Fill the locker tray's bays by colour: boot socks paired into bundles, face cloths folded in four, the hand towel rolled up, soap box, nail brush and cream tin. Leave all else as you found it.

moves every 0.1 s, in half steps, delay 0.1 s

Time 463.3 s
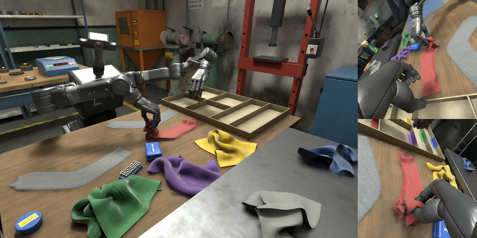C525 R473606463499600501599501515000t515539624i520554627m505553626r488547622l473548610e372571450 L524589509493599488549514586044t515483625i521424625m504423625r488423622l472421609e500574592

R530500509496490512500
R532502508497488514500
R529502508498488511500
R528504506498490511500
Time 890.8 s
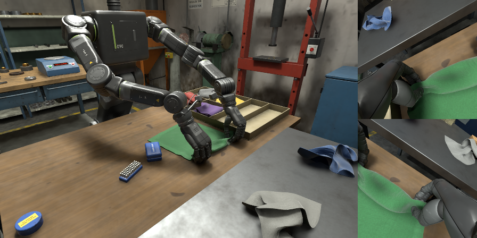C525 R524616419503598522572514432007t517540621i521562625m504563625r487560622l472562610e431552451 L557617449477597498430485569005t516460622i521440625m505440625r487443622l472442610e521543537

Li499517494m500507497l500501500
Ri499484494
Rt502522490i499483494m501490497r500498499l500498500
R498500501 Lt503476489r500502500
Lm500507497l501501500
Rt501523490m500490496r500498500
Ri499483494 Lt503475488i499517493m500508497
R498498501t502523489l500499500 L498496501
R498488501494500494500t502524489i499482493 L497488502494500494500i500518493
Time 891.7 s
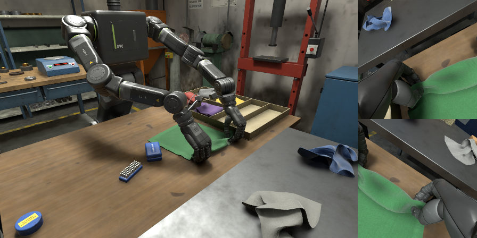C525 R524616419503598522572513432006t517541622i521562626m504562626r487557622l473558610e431552451 L557617449477597498430485570005t516460622i520440625m504441625r487445622l473444610e521543537

R497478502491500489500r501498499 L495478503488500489500
R493472504487500487500 L494472506486498485500
R494468509486500485500i500481493m501489496 L493470504485500484500l500501500e530498542
R492470510482500480500l500499500 L493470507481500481500e528502546
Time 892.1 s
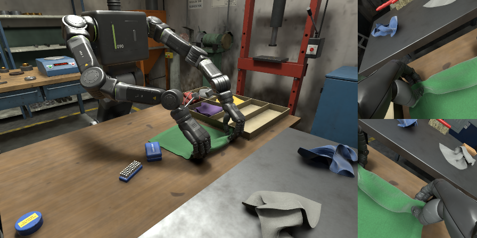C525 R524612419508598516572505431006t517541622i520562626m504562626r487556622l473557610e425554449 L557614449484598491429494570004t517460622i522440626m504441625r487445622l473444610e526545544

R491472508479500478500 L490470511479500478500
R488476510478500476500r500498500 L487474513476500478500
R489478512476500475500 L485476514476500478500
R489482512476500475500t501523489e457528507 L487482513476500478500r500502499
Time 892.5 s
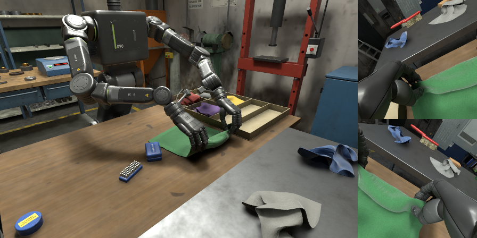C525 R522606421525597500571482432006t518542622i522563626m504563627r488556622l473556610e415559447 L556608450501597475430519569004t517459622i522440626m504441625r487445622l473445610e531547555

R490486514476500475500r500498499 L487486513476500475500
R487494513478500476500i498479492 L485494514476500475500
R485500517478500476500m500488494 L484500515478500476500
R484504515479500478500 L485506517479500478500
